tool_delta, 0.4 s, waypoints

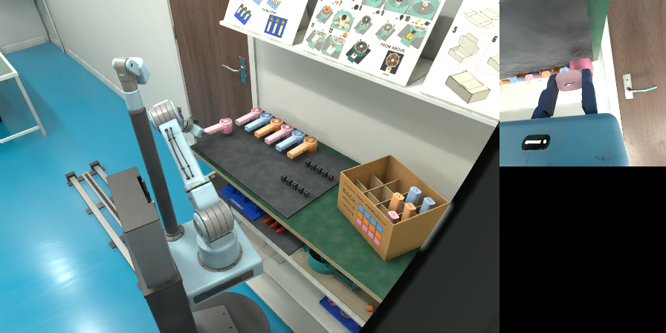R -300 1003 1536, 57 68 47, -63 -1 77, 35. Base. Camera 1085, -4 63 78, 100 7 0

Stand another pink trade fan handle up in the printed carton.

R427458439509532519465 B500500500
